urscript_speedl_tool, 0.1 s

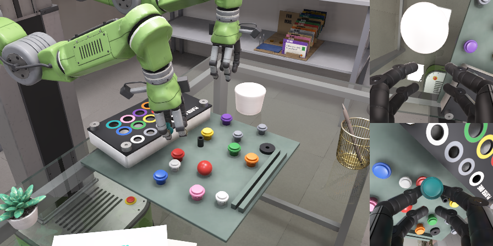R -31 453 670, 17 97 18, 0 -19 98, 20, tips 19 -17 147, 18 19 148, -18 13 146, -18 -13 147. L 105 432 921, 0 100 0, -41 0 -91, 40, tips 19 28 147, 18 -28 147, -18 -28 147, -18 28 147. Base. Camera 551, -1 55 84, 100 2 0

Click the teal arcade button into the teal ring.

speedl(in_tool([-0.155, -0.064, 0.044, 0.26, 0.23, 0.80]), a=5) # right
rq_move(246) # right
set_thumb([0.000, 0.000, 0.000]) # right
set_index([0.000, 0.000, 0.000]) # right
set_middle([0.000, 0.000, 0.000]) # right
set_ring([0.000, 0.000, 0.000]) # right
speedl(in_tool([0.000, 0.000, 0.000, 0.00, 0.00, 0.00]), a=5) # left
rq_move(175) # left
set_thumb([0.000, 0.000, 0.000]) # left
set_index([0.000, 0.000, 0.000]) # left
set_middle([0.000, 0.000, 0.000]) # left
set_ring([0.000, 0.000, 0.000]) # left
set_base([0.000, 0.000, 0.00])
